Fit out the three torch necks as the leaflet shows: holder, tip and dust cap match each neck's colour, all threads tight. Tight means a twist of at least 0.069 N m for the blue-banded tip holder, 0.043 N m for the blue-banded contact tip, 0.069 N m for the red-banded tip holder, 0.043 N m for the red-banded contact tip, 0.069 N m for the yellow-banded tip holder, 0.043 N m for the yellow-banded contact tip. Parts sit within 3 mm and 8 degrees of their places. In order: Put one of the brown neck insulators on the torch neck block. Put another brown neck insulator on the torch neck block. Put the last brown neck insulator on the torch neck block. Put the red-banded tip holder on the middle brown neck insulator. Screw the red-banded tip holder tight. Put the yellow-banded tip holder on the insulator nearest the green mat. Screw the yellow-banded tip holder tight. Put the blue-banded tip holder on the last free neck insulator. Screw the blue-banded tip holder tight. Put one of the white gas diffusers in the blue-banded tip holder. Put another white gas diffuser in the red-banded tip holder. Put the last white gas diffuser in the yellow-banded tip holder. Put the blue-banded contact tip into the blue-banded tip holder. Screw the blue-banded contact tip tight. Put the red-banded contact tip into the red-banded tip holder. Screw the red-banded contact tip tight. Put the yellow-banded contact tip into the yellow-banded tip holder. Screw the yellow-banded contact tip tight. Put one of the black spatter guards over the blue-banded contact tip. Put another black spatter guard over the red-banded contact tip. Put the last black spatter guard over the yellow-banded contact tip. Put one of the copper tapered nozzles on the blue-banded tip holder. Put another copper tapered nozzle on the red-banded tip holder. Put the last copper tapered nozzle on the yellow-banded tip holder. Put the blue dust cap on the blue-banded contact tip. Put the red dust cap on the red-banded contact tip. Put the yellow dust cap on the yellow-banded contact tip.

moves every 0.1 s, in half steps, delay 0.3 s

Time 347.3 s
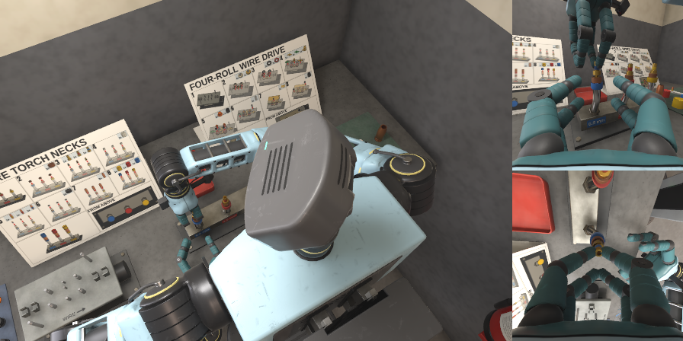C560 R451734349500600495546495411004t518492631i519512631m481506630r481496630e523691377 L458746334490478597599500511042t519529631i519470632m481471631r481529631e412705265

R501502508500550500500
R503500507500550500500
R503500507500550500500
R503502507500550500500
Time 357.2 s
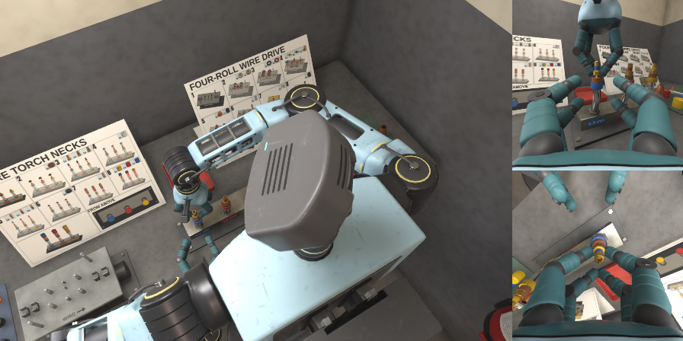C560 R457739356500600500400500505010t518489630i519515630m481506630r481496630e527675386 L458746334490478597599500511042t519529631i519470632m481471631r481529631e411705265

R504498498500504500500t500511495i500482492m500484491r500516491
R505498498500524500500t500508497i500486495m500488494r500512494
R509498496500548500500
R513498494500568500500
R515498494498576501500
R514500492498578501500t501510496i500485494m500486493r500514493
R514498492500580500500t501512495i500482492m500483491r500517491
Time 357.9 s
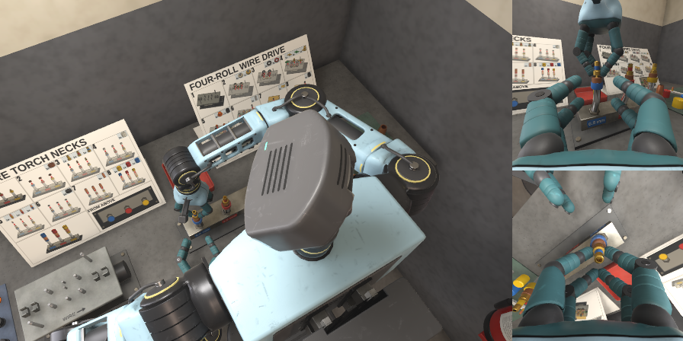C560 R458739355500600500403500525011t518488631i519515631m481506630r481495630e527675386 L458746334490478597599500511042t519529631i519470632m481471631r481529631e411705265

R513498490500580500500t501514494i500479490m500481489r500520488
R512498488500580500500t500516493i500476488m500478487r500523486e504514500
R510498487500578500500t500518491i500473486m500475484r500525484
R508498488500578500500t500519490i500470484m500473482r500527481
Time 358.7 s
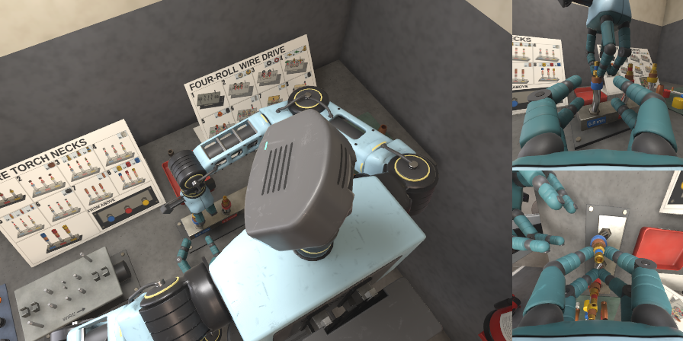C560 R460739353500600500453500588010t518489630i519515631m481506630r481496630e529678387 L458746334490478597599500511042t519529631i519470632m481471631r481529631e412705265

R501498488501578502500
R500498489501578502500
R500498489500578500500
R498498490498580501500
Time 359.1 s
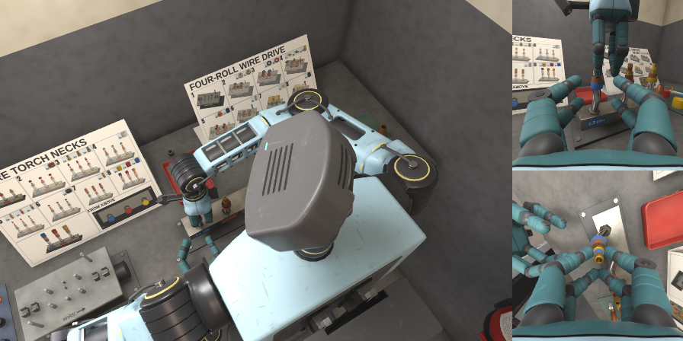C560 R461739351500600500495500600010t518489630i519515631m481506630r481496630e528679386 L458746334490478597599500511042t519529631i519470632m481471631r481529631e412705265

R495498489500580500500
R493498490500580500500
R492498492500580500500e493516488
R492498492501580502500
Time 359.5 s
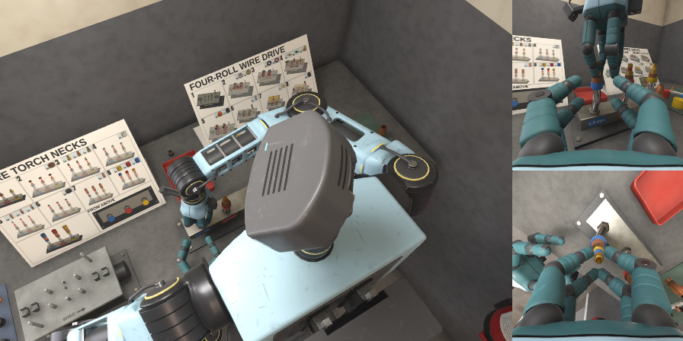C560 R460739348499600500543501590010t518489630i519515631m481506630r481496630e528681385 L458746334490478597599500511042t519529631i519470632m481471631r481529631e412705265

R491498495501578502500
R491498495501578502500
R490498498500578500500
R490498498500580500500
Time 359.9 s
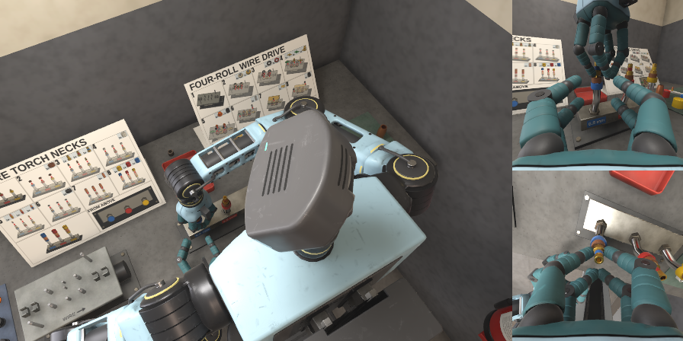C560 R459739347499600500574501567010t518489630i519515631m481506630r481496630e526683383 L458746334490478597599500511042t519529631i519470632m481471631r481529631e412705265

R489498500500580500500
R487498501500580500500
R488498503500578500500
R488498503501578502500
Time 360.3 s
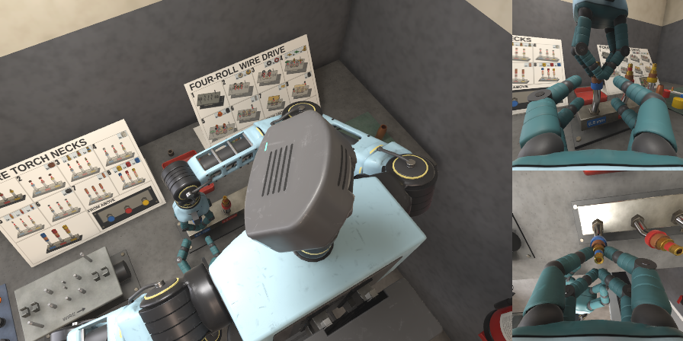C560 R456739346500600500597500524010t518489630i519515631m481506630r481496630e525685381 L458746334490478597599500511042t519529631i519470632m481471631r481529631e412705265

R489498505501578502500
R490498507501580502500
R491498508500580500500e494514487
R491498508500580500500
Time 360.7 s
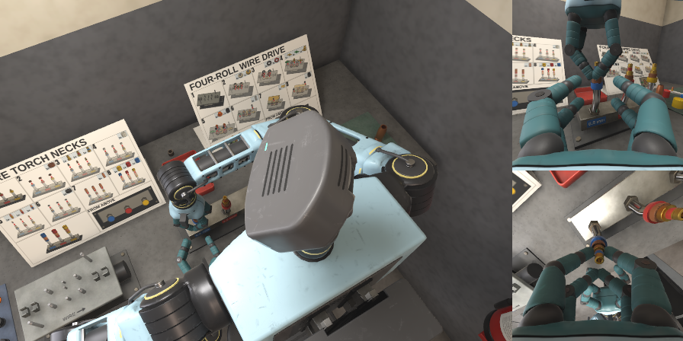C560 R455739347500600500599500486010t518489630i519515631m481506630r481496630e524686380 L458746334490478597599500511042t519529631i519470632m481471631r481529631e412705265

R491498510500578500500t501518491i499469483
R492498512500578500500
R495498513500578500500
R497498512502578499500
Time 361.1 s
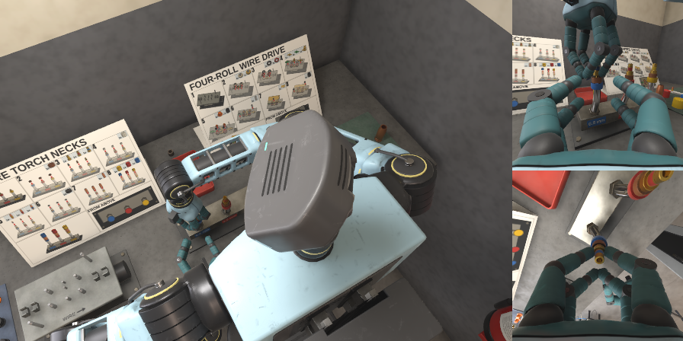C560 R452739348500600500580500440010t518489630i519516631m481506630r481496630e523688378 L458746334490478597599500511042t519529631i519470632m481471631r481529631e412705265

R498498514502578499500
R499498513502578499500
R500498515500578500500
R502498514500578500500
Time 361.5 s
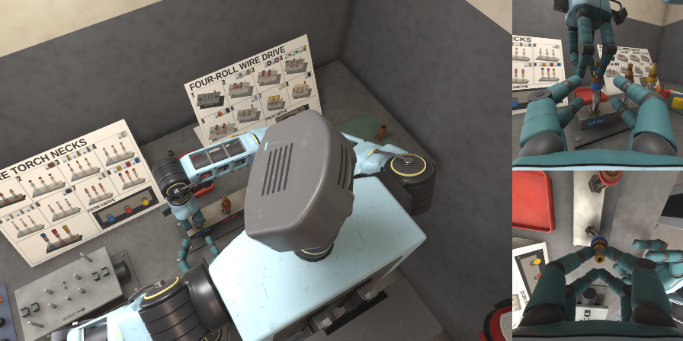C560 R451739349500600500547500412010t519489630i519516631m481506630r481496630e523689377 L458746334490478597599500511042t519529631i519470632m481471631r481529631e412705265

R504498514500578500500i499469482
R505498515500580500500e505518496
R506498515500580500500
R508498514500580500500
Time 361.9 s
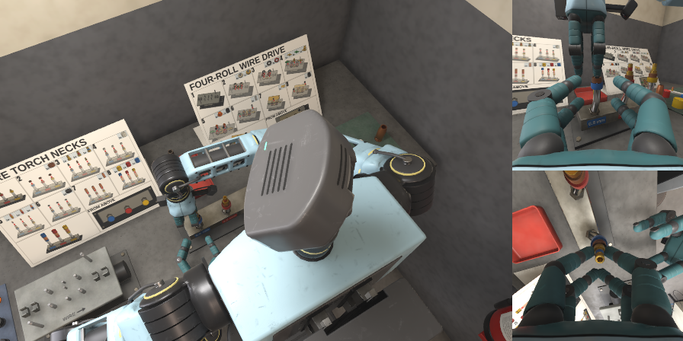C560 R451739351500600500510500401010t519489630i519516631m481506630r481496630e523691376 L458746334490478597599500511042t519529631i519470632m481471631r481529631e412705265

R510498513500578500500
R509498511500574500500
R510498507500554500500
R506498504
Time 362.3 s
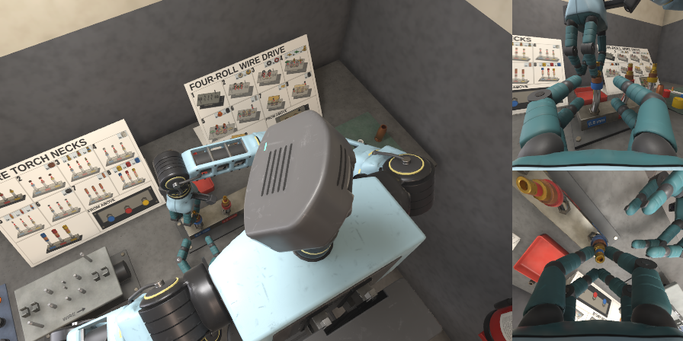C560 R452739353500600500466500406010t519489630i519516631m481506630r481496630e525694376 L458746334490478597599500511042t519529631i519470632m481471631r481529631e412705265

hold
hold
hold
Rt500513494i500475487m500478487r500521487
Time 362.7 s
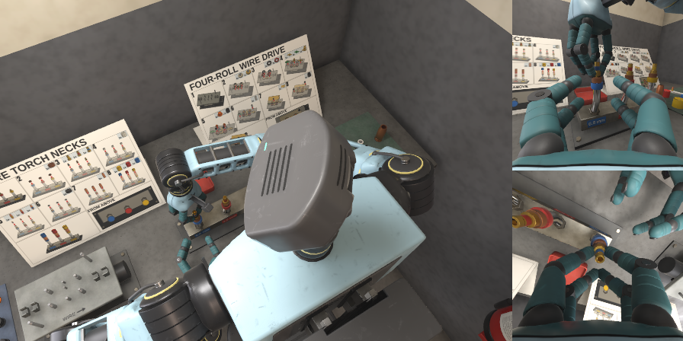C560 R452739355500600500441500419010t519489630i519516631m481506630r481496630e525695376 L458746334490478597599500511042t519529631i519470632m481471631r481529631e412705265

Rt500505498i500491496m500492496r500508496
Rt500499500i500501500m500501500r500499500
Rt500497500i500503500m500503500r500497500
Rt500495500i500504500m500505500r500495500
Rt500489500i500509500m500512500r500486500
Rt500492501i500509500m500512501
Ri500503500r500489500
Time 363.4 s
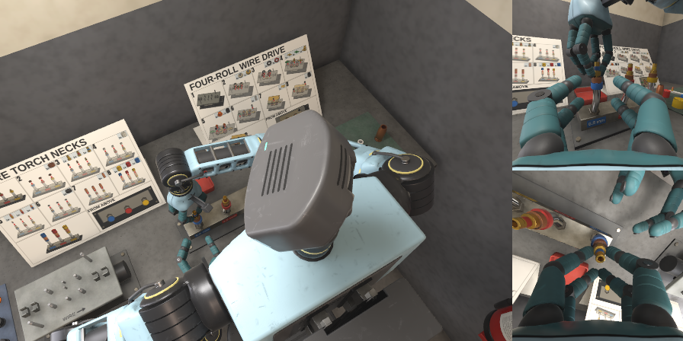C560 R452739355500600500441500420017t519486630i519519631m481509630r481493630e525695376 L458746334490478597599500511042t519529631i519470632m481471631r481529631e412705265

Ri500497500m500505500r500494500
hold
hold
Rm500501500
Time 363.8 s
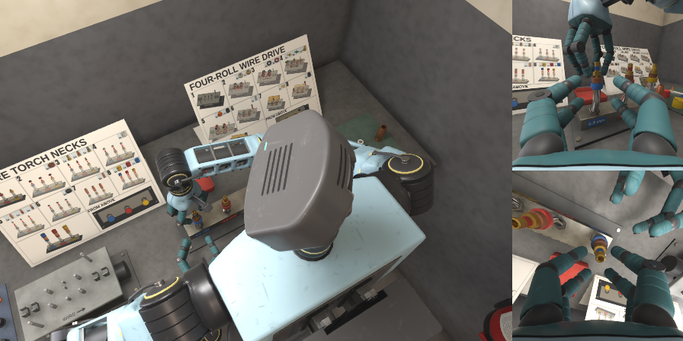C560 R452739355500600500441500420030t519478631i519525631m481520631r481480631e525695376 L458746334490478597599500511042t519529631i519470632m481471631r481529631e412705265

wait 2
R501500497500482500500
R499500494500462500500
R498498490503434501500
R496498486503412501500
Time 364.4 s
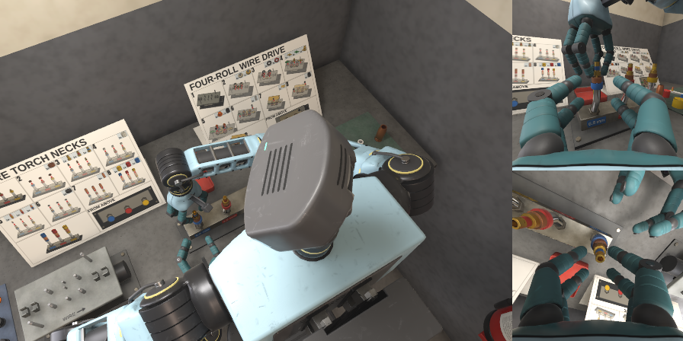C560 R452739355500600500442500419027t519478631i519522631m481521631r481479631e525695376 L458746334490478597599500511042t519529631i519470632m481471631r481529631e412705265

R497496484501396502500
R499498483500390500500
R503498481500388500500
R507498482500388500500
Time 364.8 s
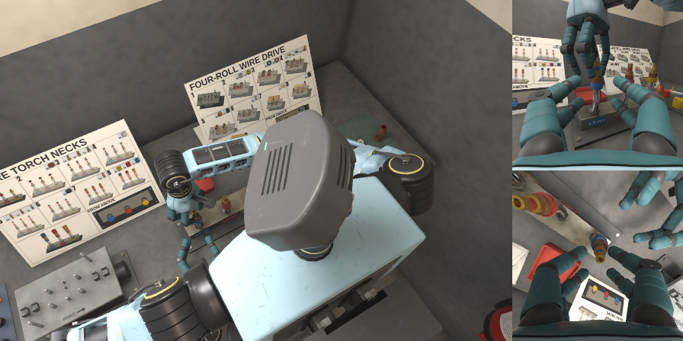C560 R451739353500600501474501404027t519478631i519522631m481521631r481479631e524693376 L458746334490478597599500511042t519529631i519470632m481471631r481529631e412705265

R508498483500388500500
R511498484500388500500e499490503
R511498484500388500500
R515500485500388500500
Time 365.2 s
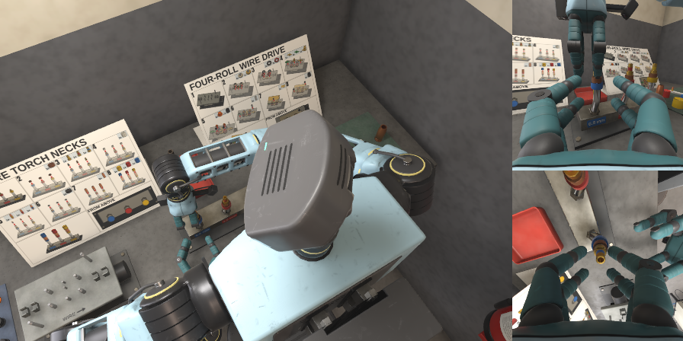C560 R451739350500600500535501406027t519478631i519522631m481521631r481479631e523689377 L458746334490478597599500511042t519529631i519470632m481471631r481529631e412705265

R518500486500388500500
R519500489500388500500
R519498494500388500500
R520498496500388500500
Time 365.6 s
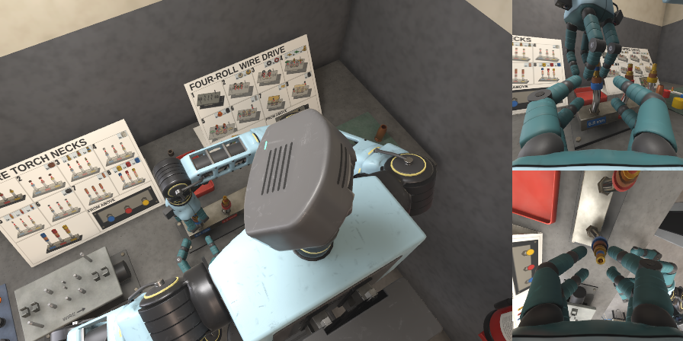C560 R453739348500600500583501445027t519478631i519522631m481521631r481479631e523688378 L458746334490478597599500511042t519529631i519470632m481471631r481529631e412705265

R521498497500388500500
R522498501500388500500
R521498504500388500500
R520498506500388500500
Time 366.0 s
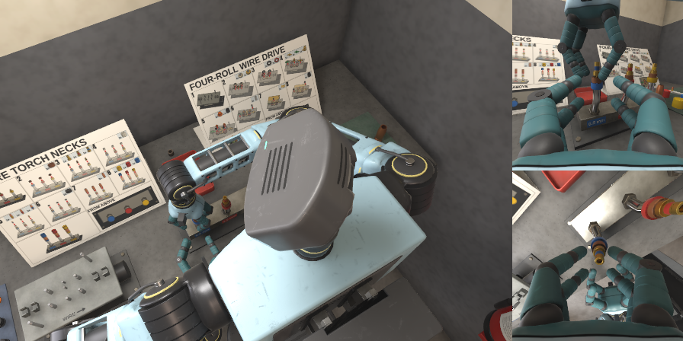C560 R455739347500600500600500504027t519478631i519522631m481521631r481479631e525685381 L458746334490478597599500511042t519529631i519470632m481471631r481529631e412705265

R517498508500388500500
R515500509500388500500e510490513
R515498513500388500500e510492513
R513498514500388500500
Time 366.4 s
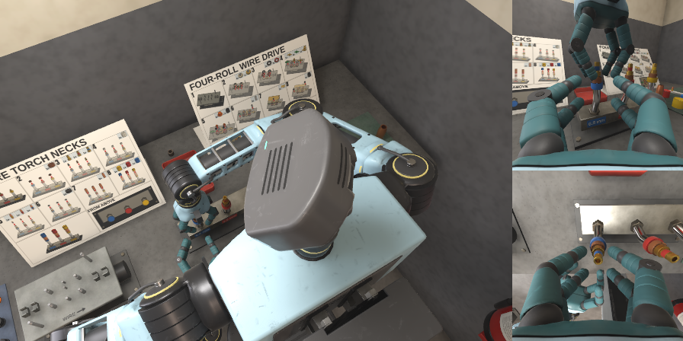C560 R458739347499600500579501562027t519478631i519522631m481521631r481479631e526682383 L458746334490478597599500511042t519529631i519470632m481471631r481529631e412705265

R510498517500386500500
R505500517501388502500
R504500518500388500500
R501500517500388500500
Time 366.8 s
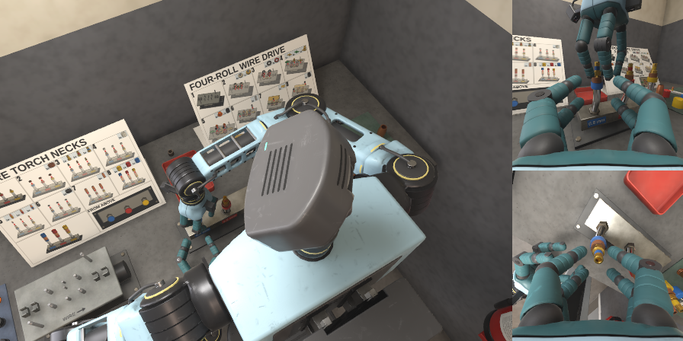C560 R460739349499600500528500596027t519478631i519522631m481521631r481479631e528680386 L458746334490478597599500511042t519529631i519470632m481471631r481529631e411705265

R499498518500388500500
R496498515500388500500
R494498516500386500500
R490500513501386502500
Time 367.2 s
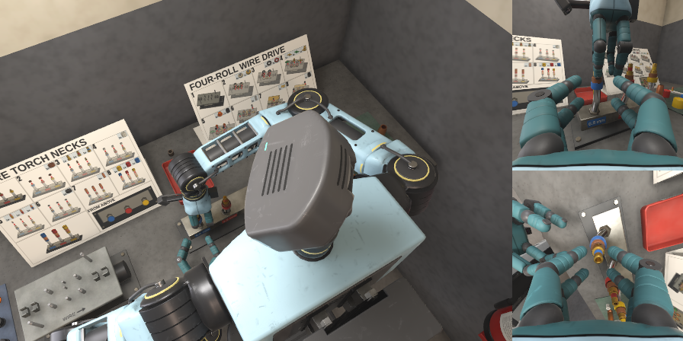C560 R460739352500600500466500594027t519478631i519522631m481521631r481479631e529678387 L458746334490478597599500511042t519529631i519470632m481471631r481529631e411705265

R488500512501386502500
R486500508501390502500
R489498505502406499500
R493498503502426499500
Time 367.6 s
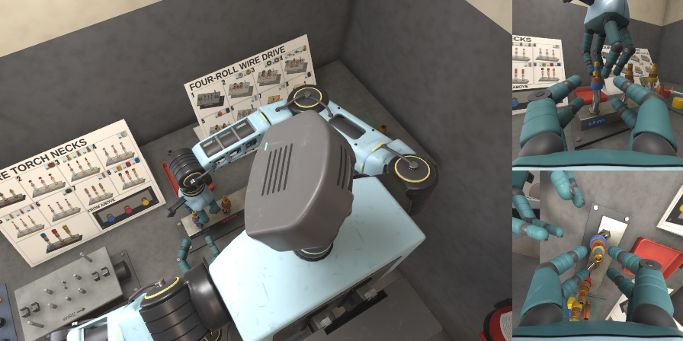C560 R459739355500600499417500556027t519478631i519522631m481521631r481479631e528676387 L458746334490478597599500511042t519529631i519470632m481471631r481529631e411705265

R496498502500454500500
R500498500500476500500
hold
hold
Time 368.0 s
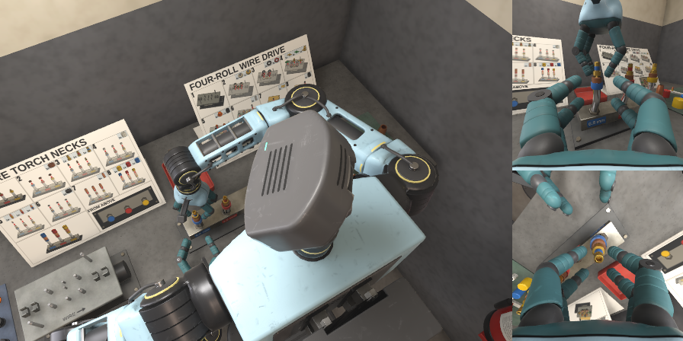C560 R457739356500600500400500508027t519478631i519522631m481521631r481479631e527675386 L458746334490478597599500511042t519529631i519470632m481471631r481529631e411705265

hold
hold
R501500497
hold
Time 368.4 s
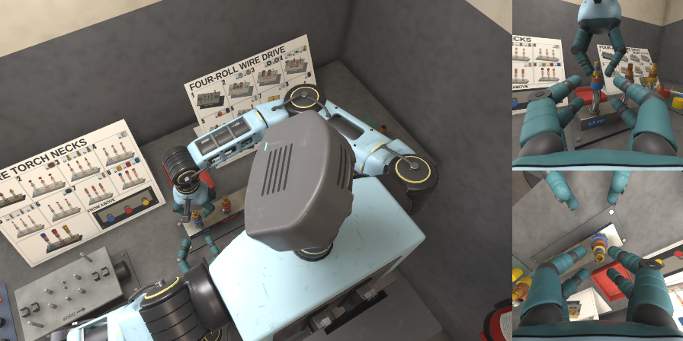C560 R457739356500600500400500501027t519478631i519522631m481521631r481479631e527675386 L458746334490478597599500511042t519529631i519470632m481471631r481529631e411705265

Rt500506500i500495500m500495500r500504500
hold
Rt500506499i500495500r500504500
Rt500506499i500495500m500495500r500504500
Rt500506500i500495500m500495500r500504500
Ri500499500r500504500
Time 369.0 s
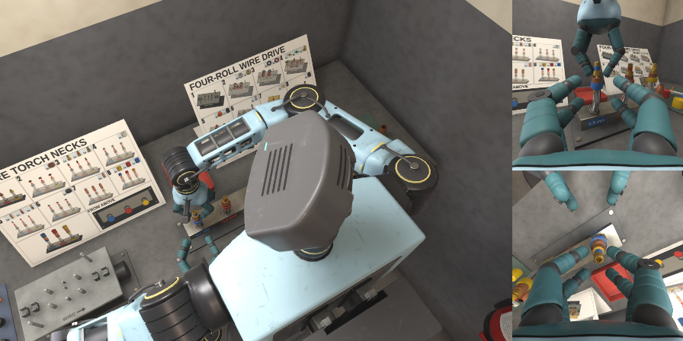C560 R456739356500600500400500501018t519483631i519518631m481518631r481481631e526675386 L458746334490478597599500511042t519529631i519470632m481471631r481529631e411705265

Rt500499500m500495500r500504500
Ri500500499m500495500r500504500
Rm500495500r500504500
Rm500495500r500504500
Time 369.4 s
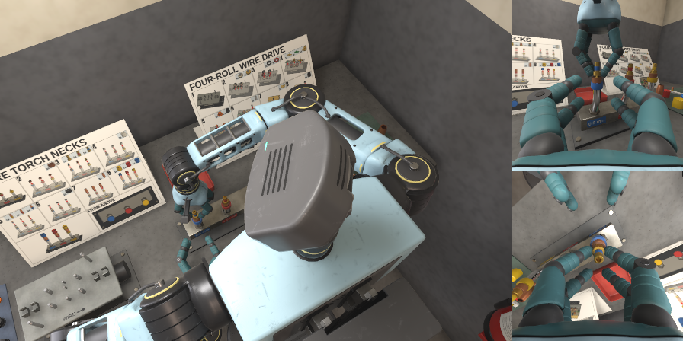C560 R456739356500600500400500501014t519487632i519517632m481512631r481486631e526675386 L458746334490478597599500511042t519529631i519470632m481471631r481529631e411705265

Rm500495500r500504500
Rr500504500
Rr500504500
Rt500508497i500489496m500490495r500510496
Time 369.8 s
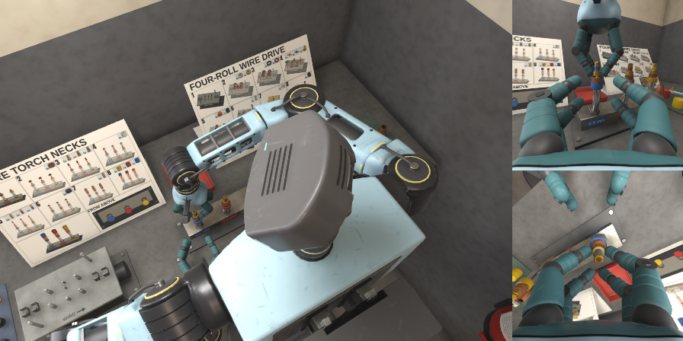C560 R456739356500600500400500501016t519485631i519517631m481507631r481490631e526675386 L458746334490478597599500511042t519529631i519470632m481471631r481529631e411705265

Rt500515493i500477490m500479487r500520488
Rt500520490i500469483m500471480r500528481
hold
R504498500500512500500
R508496499500536500500
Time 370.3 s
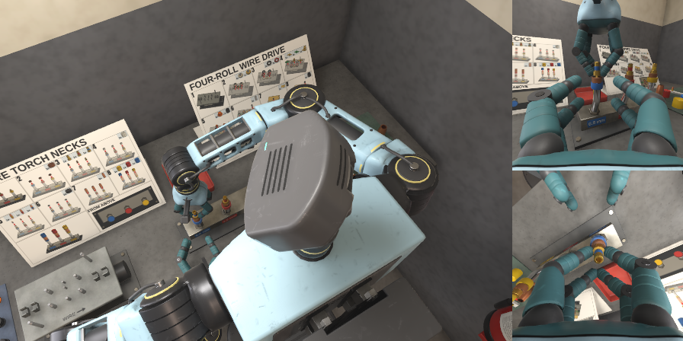C560 R456739356500600500400500501010t519488630i519515630m481504630r481494630e526675386 L458746334490478597599500511042t519529631i519470632m481471631r481529631e411705265

R512496497500560500500
R515498495499574503500
R515498495498578501500
R515498494498578501500
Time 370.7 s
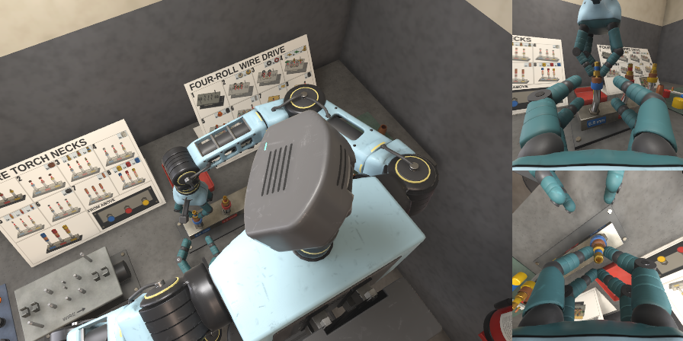C560 R457739356500600500402500522010t519488630i519514630m481504630r481494630e527675386 L458746334490478597599500511042t519529631i519470632m481471631r481529631e411705265

R514498492500580500500e507512501
R513498490500580500500
R512498488500580500500
R511498486500580500500
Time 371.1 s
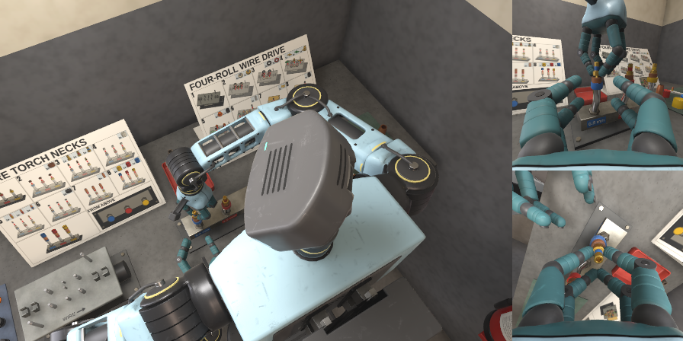C560 R459739355500600499418500557010t519488630i519514630m481504630r481494630e528676387 L458746334490478597599500511042t519529631i519470632m481471631r481529631e411705265

R510498487500580500500
R507498486500578500500
R507498486498578501500
R504498485498578501500
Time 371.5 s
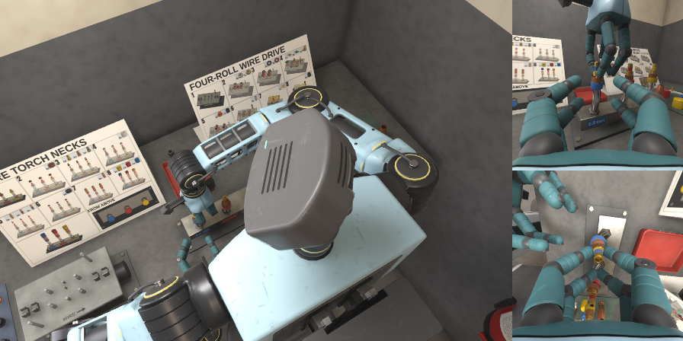C560 R460739353500600500450500587010t519488630i519514630m481504630r481494630e529678387 L458746334490478597599500511042t519529631i519470632m481471631r481529631e412705265

R502498486500580500500
R502498484500580500500
R500498485500580500500
R498498486500580500500
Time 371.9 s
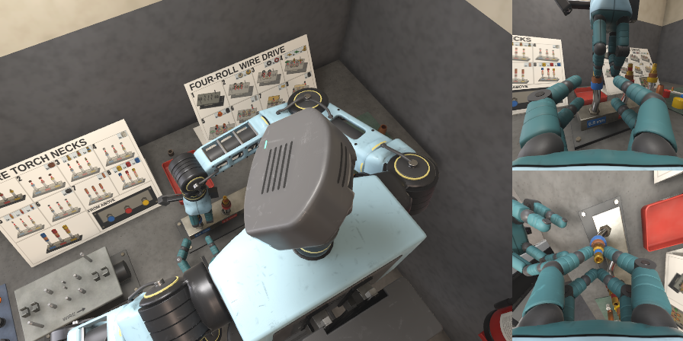C560 R461739351500600499492500600010t519488630i519514630m481504630r481494630e529679386 L458746334490478597599500511042t519529631i519470632m481471631r481529631e412705265

R496498486500580500500
R496498486501578502500
R494498487501578502500
R493498490501578502500e493518490
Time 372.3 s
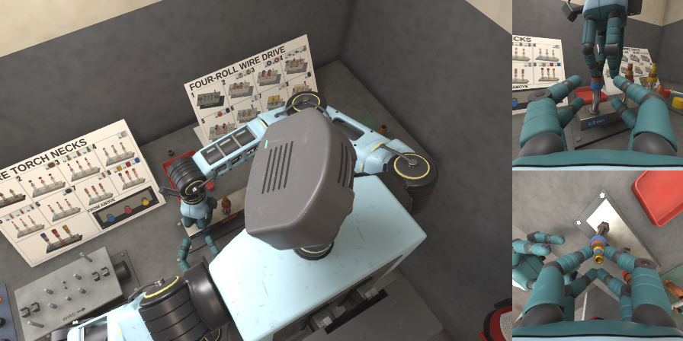C560 R460739349500600500541500591010t519488630i519515630m481504630r481494630e527680385 L458746334490478597599500511042t519529631i519470632m481471631r481529631e412705265

R492496491498580501500
R492496492498580501500
R490496493500580500500
R490498493500578500500
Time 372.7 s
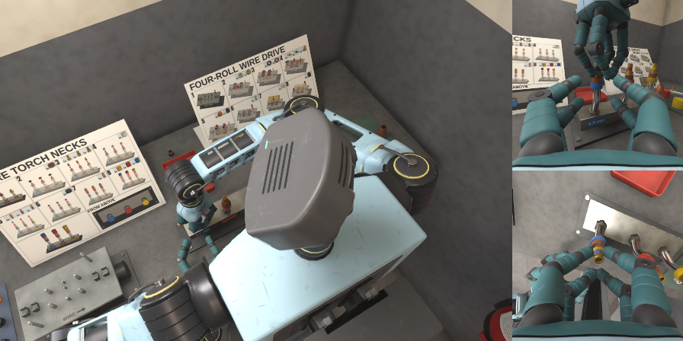C560 R459739347499600500572500569010t519488630i519515630m481504630r481494630e526683383 L458746334490478597599500511042t519529631i519470632m481471631r481529631e412705265

R489498496500578500500
R488498497501578502500
R488498499501580502500
R488498499501580502500
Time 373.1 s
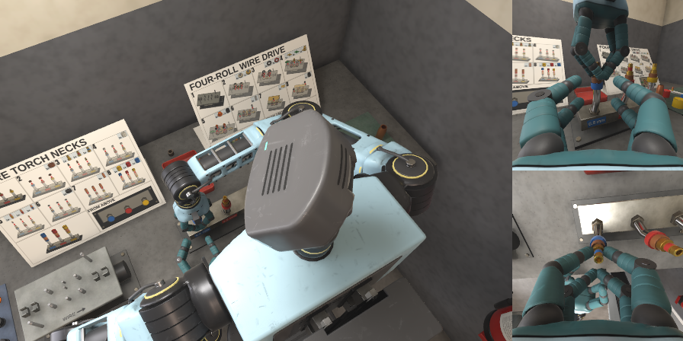C560 R457739346500600500595500531010t519488630i519515630m481504630r481494630e525684382 L458746334490478597599500511042t519529631i519470632m481471631r481529631e412705265

R489498500500580500500
R488498503500580500500
R489498505500578500500
R490498507501578502500
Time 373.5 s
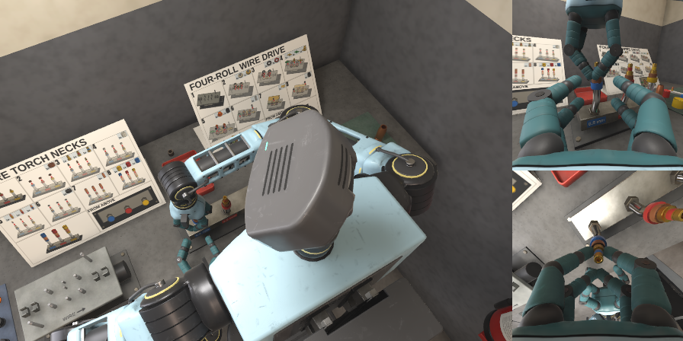C560 R454739346500600500598500481010t519488630i519515630m481504630r481494630e524686380 L458746334490478597599500511042t519529631i519470632m481471631r481529631e412705265

R491496508501578502500
R491496510500580500500e497514488
R494496511500580500500
R494496511500580500500
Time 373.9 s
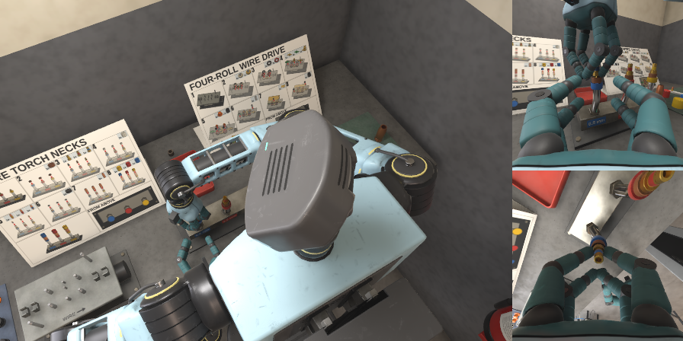C560 R453739347499600500584501446010t519488630i519515630m481504630r481494630e523687379 L458746334490478597599500511042t519529631i519470632m481471631r481529631e412705265

R497498512502578499500t500517492i500470482
R497498512502578499500
R499498513500578500500
R499498513500578500500
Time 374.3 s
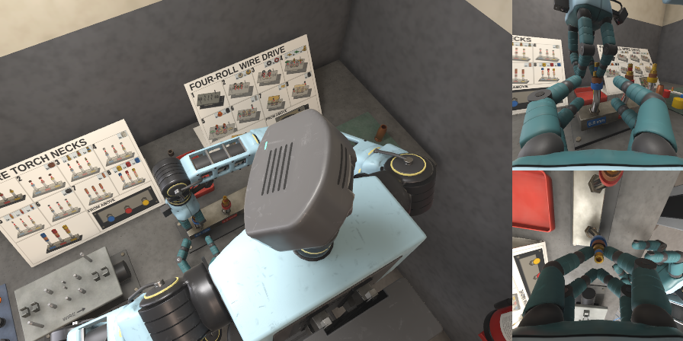C560 R451739349500600500548500412010t519488630i519515630m481504630r481494630e523689377 L458746334490478597599500511042t519529631i519470632m481471631r481529631e412705265

R502498514500580500500
R502498514500580500500
R504498514500580500500
R506498515500578500500
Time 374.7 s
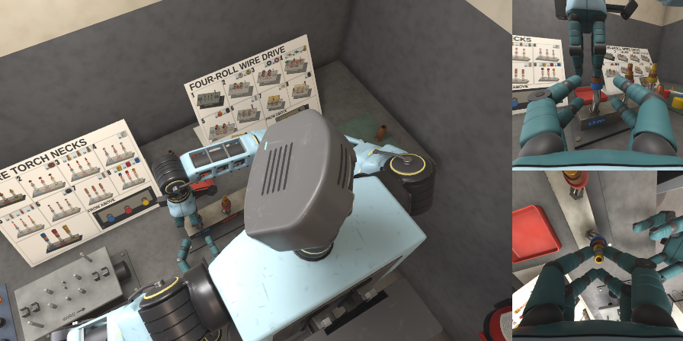C560 R451739351500600500505500400010t519488630i519515630m481504630r481494630e523691376 L458746334490478597599500511042t519529631i519470632m481471631r481529631e412705265

R508498514500578500500
R509498511502578499500
R510498509500566500500
R509498505500542500500
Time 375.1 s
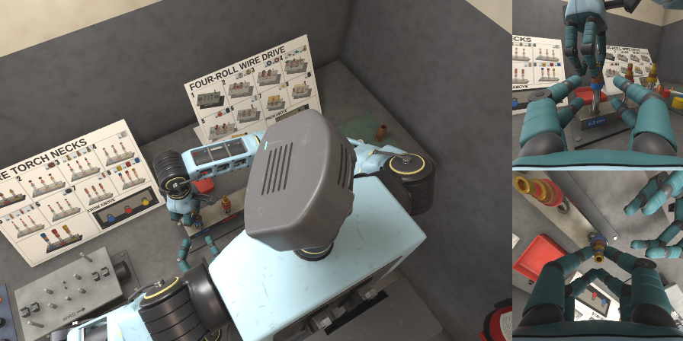C560 R451739353500600500467500406010t519488630i519515630m481504630r481494630e524693376 L458746334490478597599500511042t519529631i519470632m481471631r481529631e412705265

R505498502500520500500
hold
hold
hold
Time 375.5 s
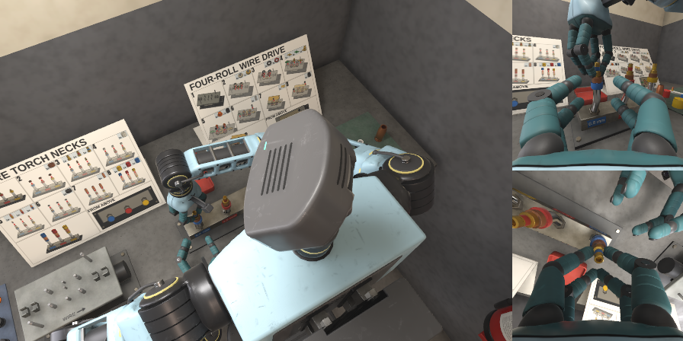C560 R452739354500600500441500419010t519488630i519515630m481504630r481494630e525695376 L458746334490478597599500511042t519529631i519470632m481471631r481529631e412705265

Rt500513495i500476488m500478487r500521488
Rt500504499i500491497m500492497r500507497
Rt500499500i500501500m500501500r500499500
R504498500t500497500i500503500m500503500r500497500
Rt500495500i500505500m500505500r500495500
Rt500490500i500509500m500514500r500488500
Rt500493500i500509500m500514500
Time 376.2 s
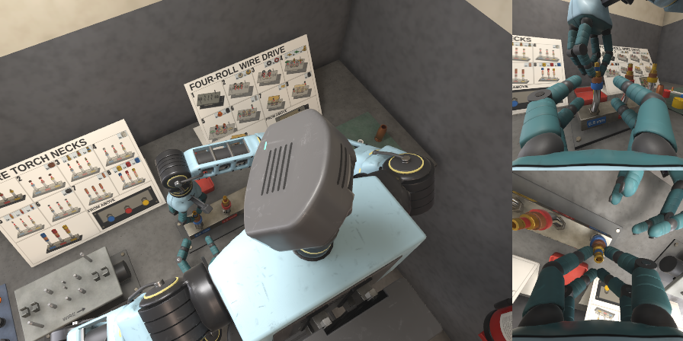C560 R452739354500600500441500419014t519486630i519517631m481506631r481492631e525694376 L458746334490478597599500511042t519529631i519470632m481471631r481529631e412705265

Rt500497500i500503500r500491500
Ri500498500m500506500r500495500
hold
hold
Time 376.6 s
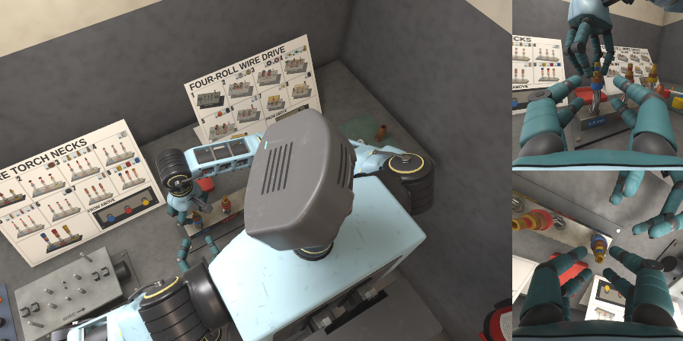C560 R452739354500600500441500419030t519478630i519525631m481520631r481481631e525694376 L458746334490478597599500511042t519529631i519470632m481471631r481529631e412705265

R501498497500482500500
R498498495500462500500
R495498489500434500500e490492498
R495498485501412502500e490488498
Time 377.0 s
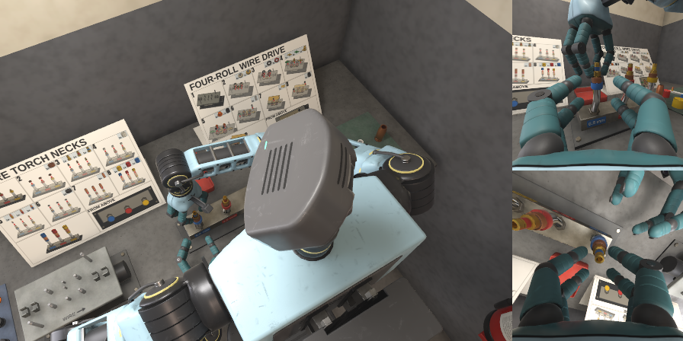C560 R452739354500600500442500418026t519479630i519522631m481521631r481479631e525694376 L458746334490478597599500511042t519529631i519470632m481471631r481529631e412705265

R496498482501396502500e491486500
R498498481501390502500
R503498481500388500500
R507500482500388500500
